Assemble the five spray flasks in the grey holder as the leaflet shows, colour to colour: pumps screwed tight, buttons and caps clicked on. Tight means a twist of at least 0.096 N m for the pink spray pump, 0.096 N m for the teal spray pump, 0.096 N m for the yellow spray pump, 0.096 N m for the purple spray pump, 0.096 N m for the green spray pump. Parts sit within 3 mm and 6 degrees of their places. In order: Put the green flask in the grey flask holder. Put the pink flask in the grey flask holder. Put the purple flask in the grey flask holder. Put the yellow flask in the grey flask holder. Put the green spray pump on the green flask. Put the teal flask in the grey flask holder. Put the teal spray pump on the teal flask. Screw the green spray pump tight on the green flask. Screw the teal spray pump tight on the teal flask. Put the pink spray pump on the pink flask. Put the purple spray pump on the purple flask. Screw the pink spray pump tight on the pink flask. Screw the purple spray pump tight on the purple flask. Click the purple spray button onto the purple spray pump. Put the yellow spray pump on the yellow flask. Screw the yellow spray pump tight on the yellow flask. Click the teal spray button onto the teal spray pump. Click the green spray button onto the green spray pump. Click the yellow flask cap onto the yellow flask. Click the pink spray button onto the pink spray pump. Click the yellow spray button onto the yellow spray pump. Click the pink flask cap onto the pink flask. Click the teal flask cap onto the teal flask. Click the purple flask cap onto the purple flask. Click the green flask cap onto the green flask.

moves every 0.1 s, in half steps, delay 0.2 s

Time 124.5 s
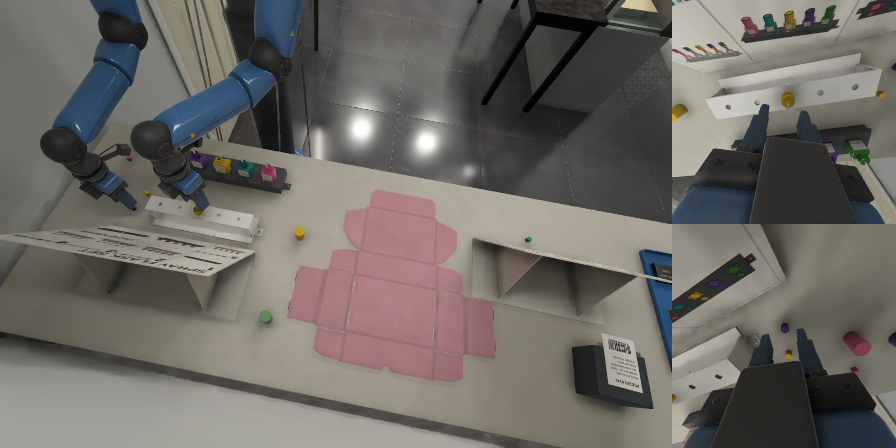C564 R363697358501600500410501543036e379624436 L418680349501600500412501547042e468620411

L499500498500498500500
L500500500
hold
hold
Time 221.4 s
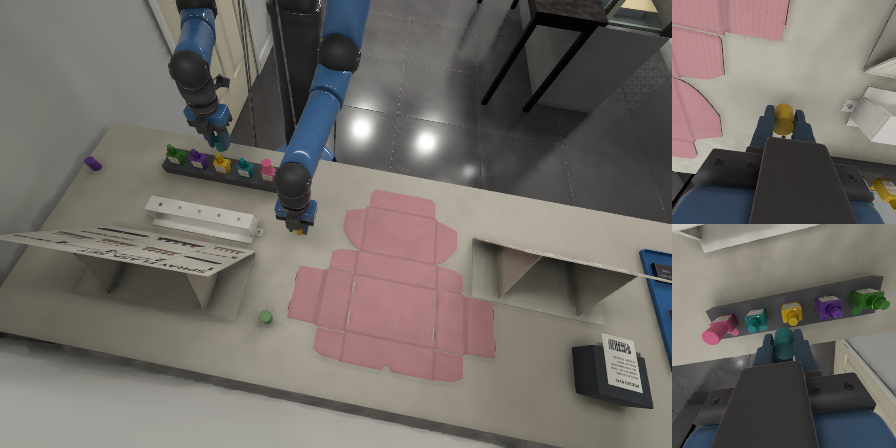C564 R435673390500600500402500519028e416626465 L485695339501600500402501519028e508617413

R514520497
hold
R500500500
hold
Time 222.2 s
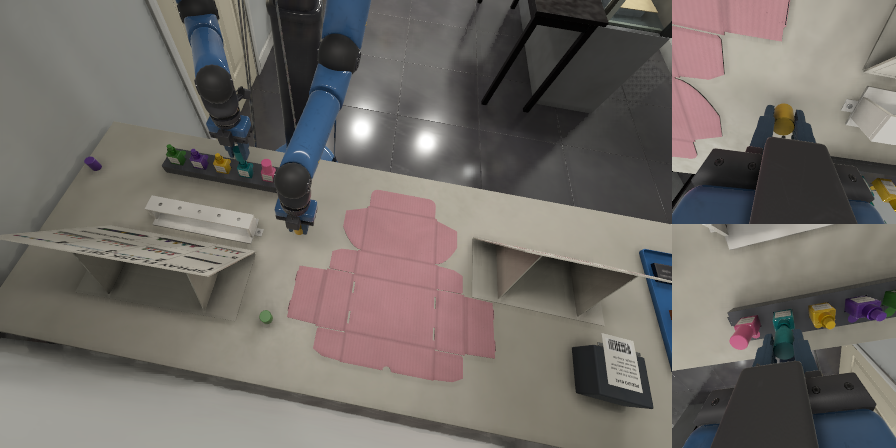C564 R442677387501600500402501519028e417626463 L485695339501600500402501519028e508617413

R500504500
R501508502
R501514502
R500516500
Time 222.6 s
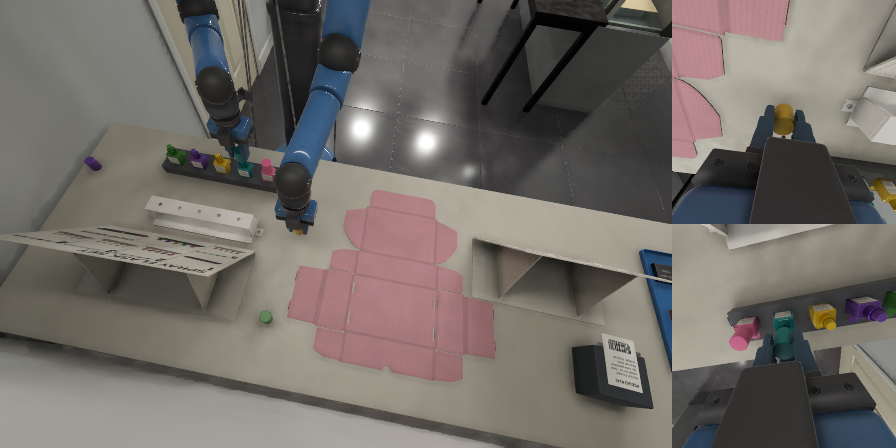C564 R442678387500600500402500519028e417626463 L485695339501600500402501519028e508617413

R500516500
R500516500
R500516500
hold
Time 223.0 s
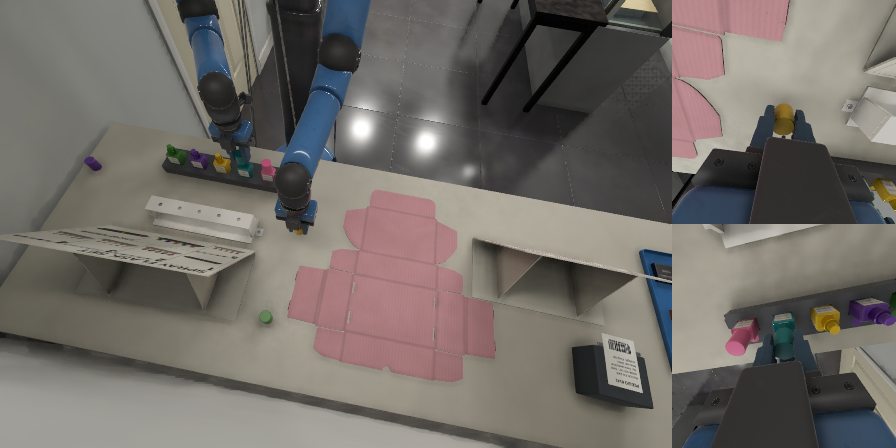C564 R442682387500600500402500519028e417626463 L485695339501600500402501519028e508617413

R500502500
hold
hold
R500508500
R500518500
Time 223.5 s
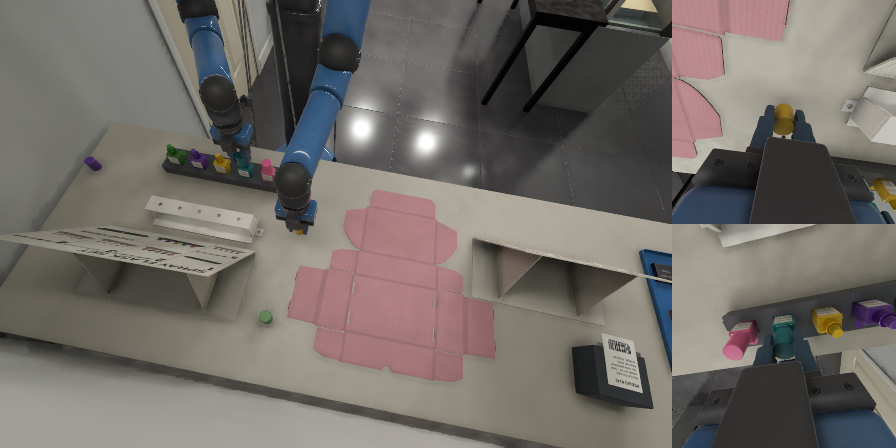C564 R442683387500600500402500519028e417626463 L485695339501600500402501519028e508617413

R500518500
R501512502
R501510502
R501514502
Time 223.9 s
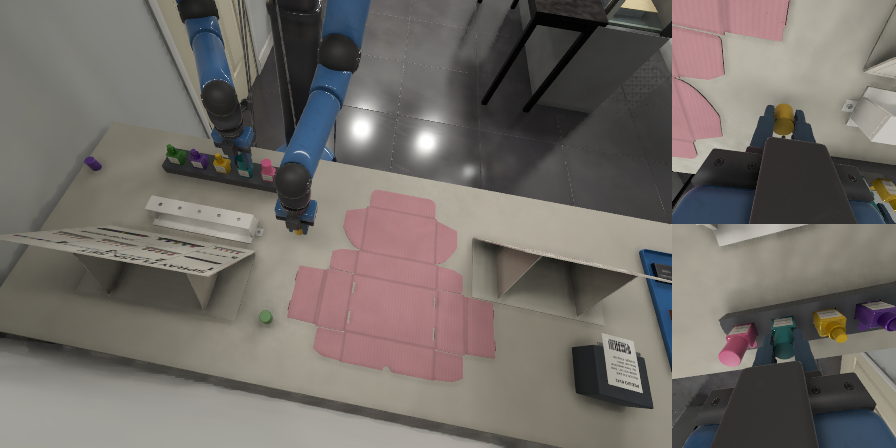C564 R442686387500600500402500519028e417626463 L485695339501600500402501519028e508617413

hold
R500512500
R500506500500500500500
R500502500
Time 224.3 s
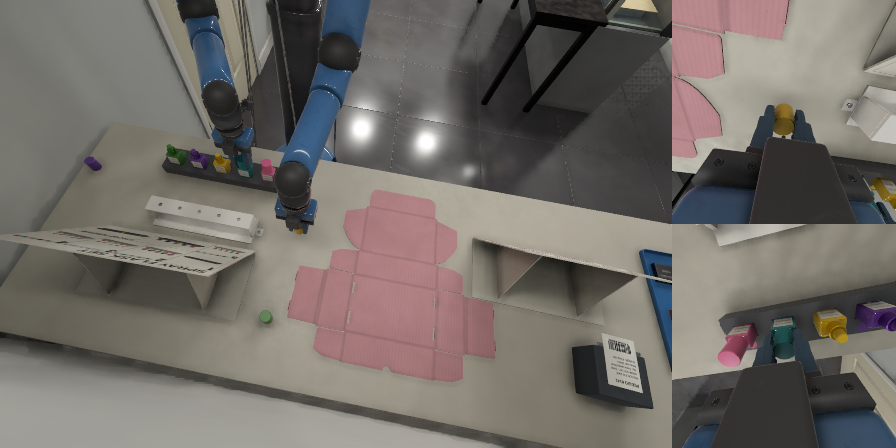C564 R443687387500600500402500519028e417626463 L485694339501600500402501519028e508617413

R500496500
R500492500
R500490500
hold
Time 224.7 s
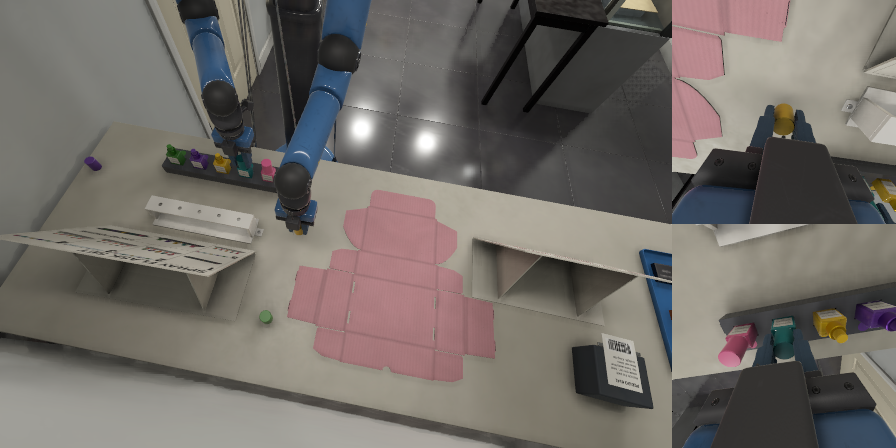C564 R443686387500600500402500519028e417626463 L485695339501600500402501519028e508617413

hold
R500500500
hold
hold
hold
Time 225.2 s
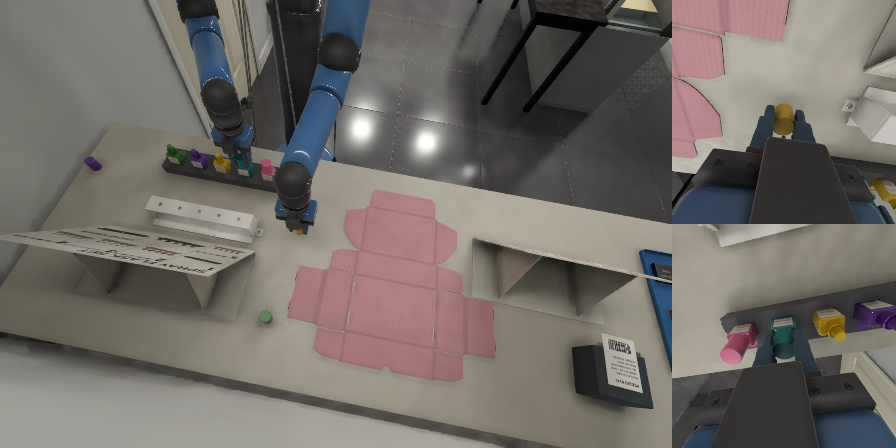C564 R443685387500600500402500519028e417626463 L485695339501600500402501519028e508617413

R500502500
R500506500500500500518
hold
hold
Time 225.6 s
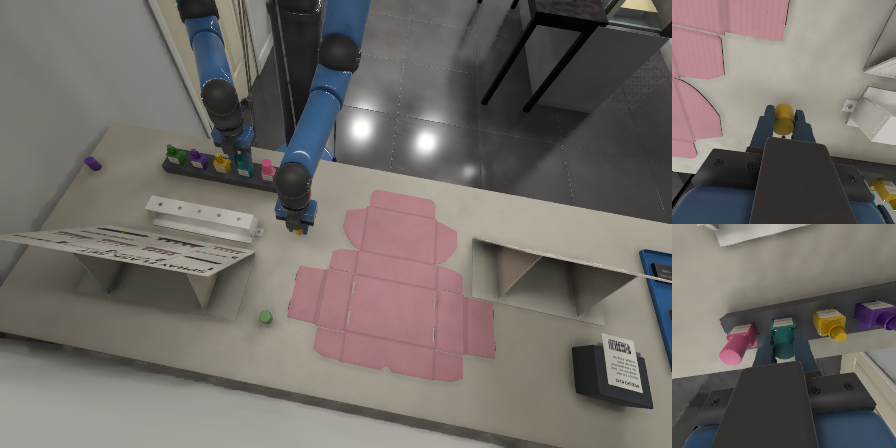C564 R442686387500600500402500519028e417626463 L485695339501600500402501519028e508617413

hold
R501500502
hold
hold
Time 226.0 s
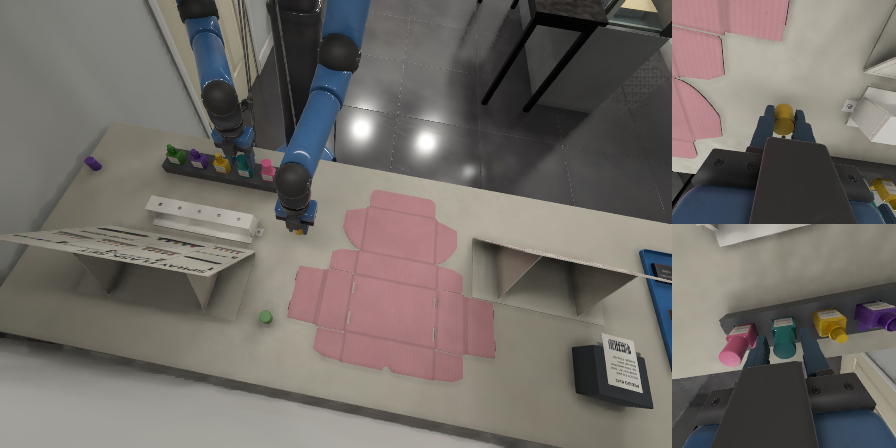C564 R443686387500600500402500519046e417626463 L485695339501600500402501519028e508617413

hold
R498478501 L492482507
R496454501 L480464516
R485432501500502500500 L456458536
R467420502500506500504 L434458556
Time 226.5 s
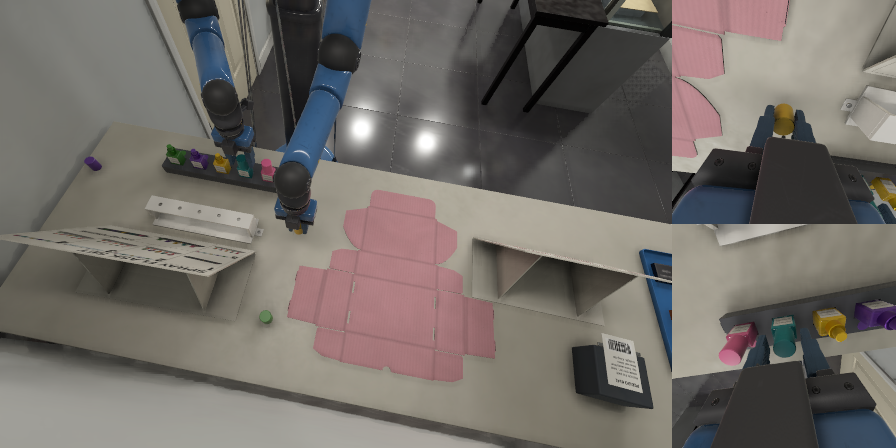C564 R442683387500600500402500519046e417626463 L483692340501600500402501519028e508618415

R435440504500514500500 L418464570
R406472506500520500500 L411468575
R387502507501522502500 L407472576
R376522507501524502500 L407474576501500502500
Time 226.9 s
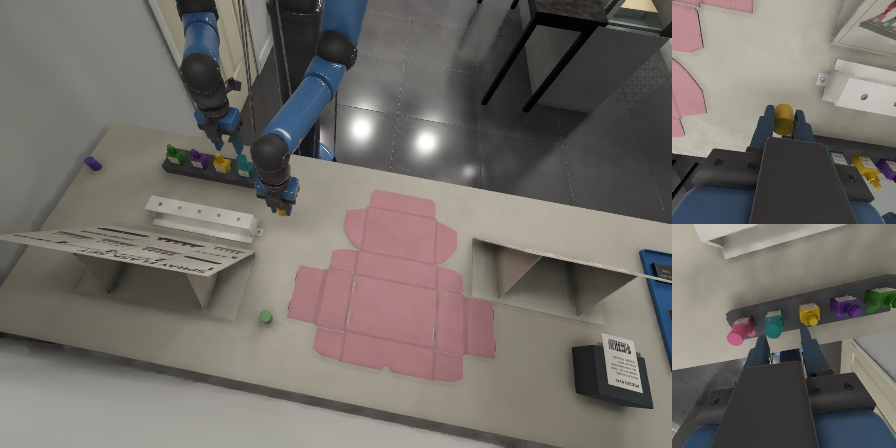C564 R432669388501600499403501526046e416626466 L469683353501600500402501519028e505621424

R374530506501526502500 L408474578
R374530508501526502500 L408474578
R374530508501526502500 L410474578
R372530508501526502500 L409474576
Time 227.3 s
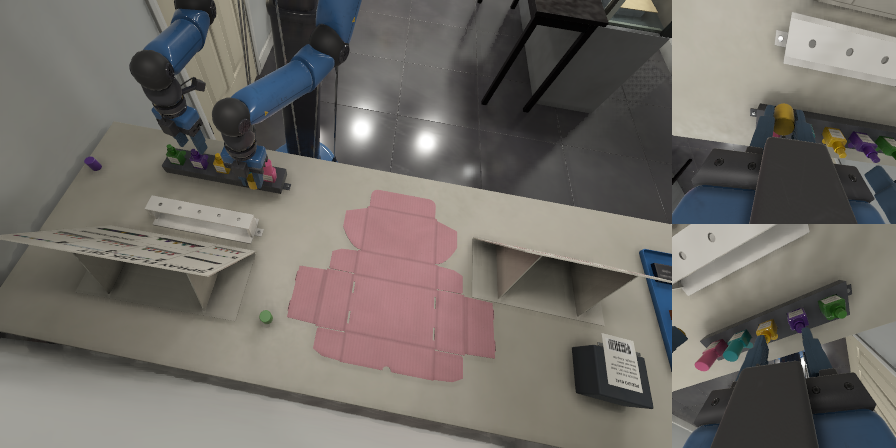C564 R406674389501600500410501543050e414626468 L449678370501600499402501519028e501622430

R372530508501526502500 L414486572
R372530506499524503500 L425500561
R372530506499524503500 L450514538
R374530506501526502500 L476524520
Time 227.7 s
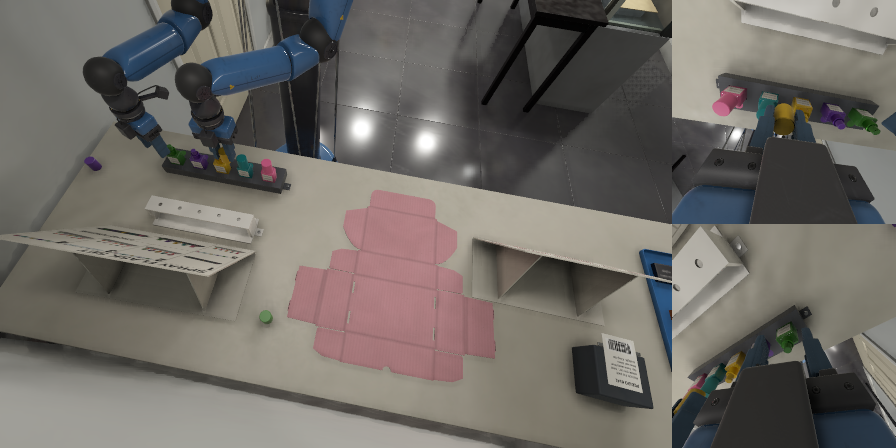C564 R382679391501600500419501558050e412626465 L432673384501600499402501519028e496621432

R374530506501526502500 L492516507
R376528507501526502500 L498504501
R385526508501524502500
R400522506501520502500 L500500500
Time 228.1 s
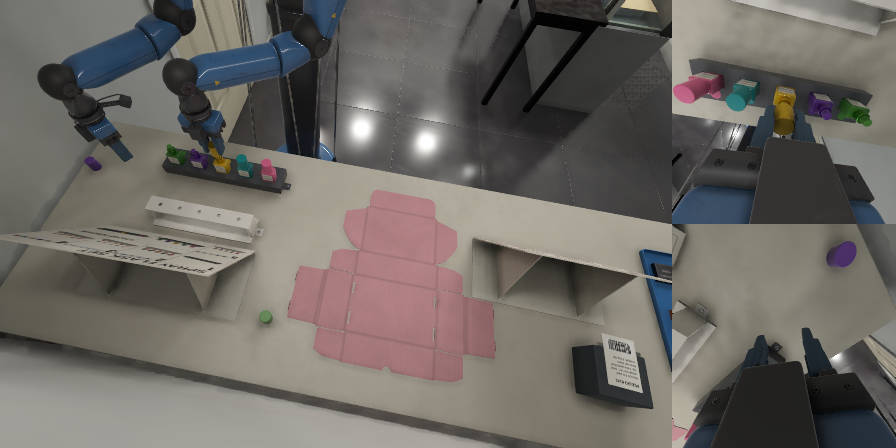C564 R351687393501600500432501574050e399623454 L425677390500600500402500519028e492620433

R429516504499514503500
R456510502499508503500
R479504502501504502500
hold
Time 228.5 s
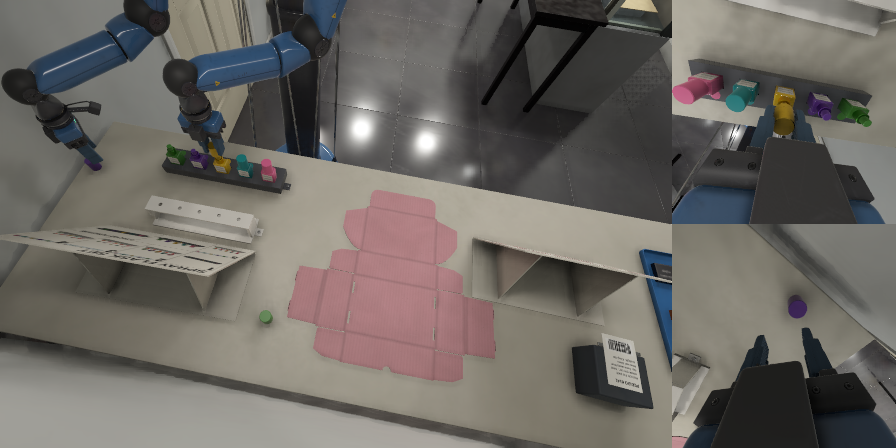C564 R332691394501600499443501582050e389619448 L425677390500600500402500519028e492620433

hold
hold
hold
hold
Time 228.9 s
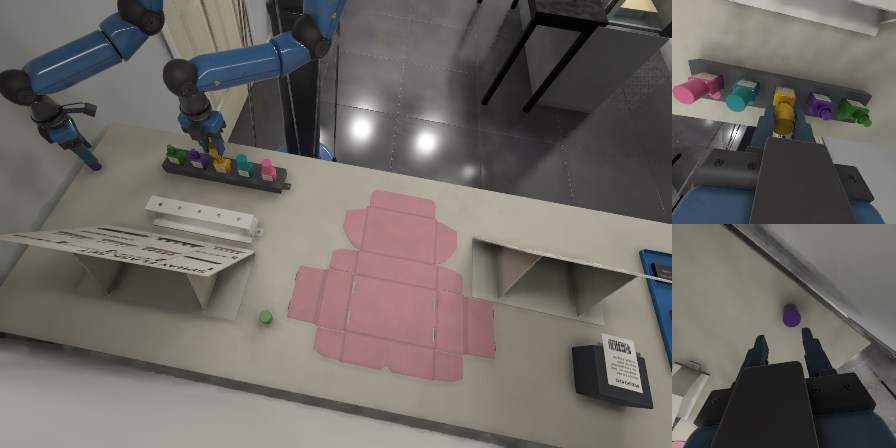C564 R330691394500600500444500583050e388619448 L425677390500600500402500519028e492620433

L501502502
L501504502
L501510502
L501514502
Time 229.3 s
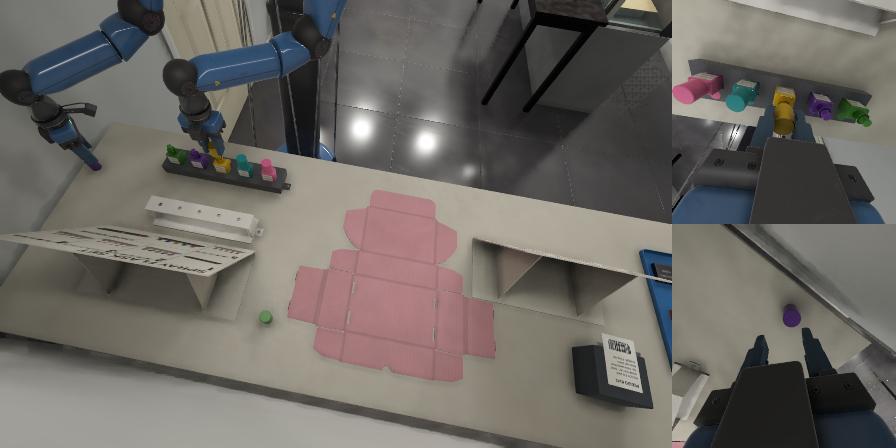C564 R330691394500600500444500583050e388619448 L425677390500600500402500519028e492620433

L500516500
L500516500
L500516500
L500516500
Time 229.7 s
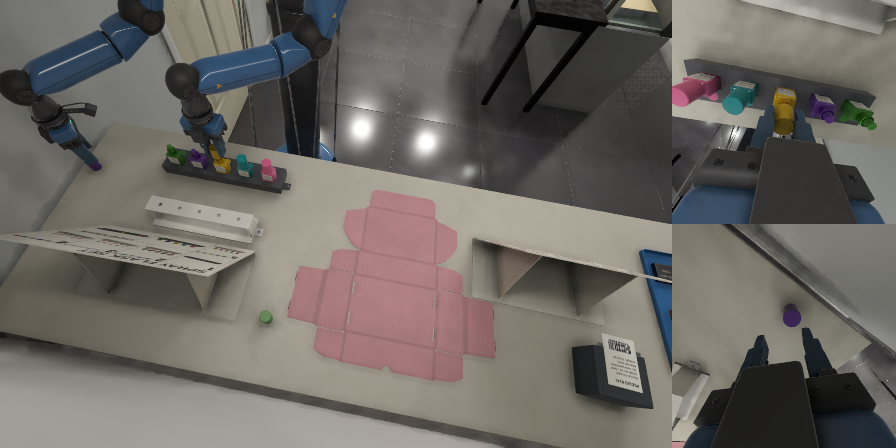C564 R330691394500600500444500583050e388619448 L425680391500600500402500519028e492620433

hold
L500502500
hold
hold
